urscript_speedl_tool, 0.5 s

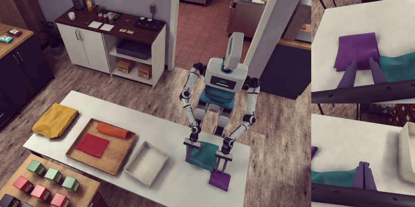R 246 1636 763, -26 72 -65, -93 0 38, 2. L 508 1701 690, -22 74 -64, -94 0 33, 38. Base. Camera 1721, 0 77 64, 100 1 0

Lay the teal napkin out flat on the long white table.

speedl(in_tool([-0.115, 0.045, 0.055, -0.07, -0.22, 0.08]), a=5) # right
rq_move(254) # right
speedl(in_tool([0.000, 0.000, 0.000, 0.00, 0.00, 0.00]), a=5) # left
rq_move(179) # left
set_base([0.000, 0.000, 0.000])
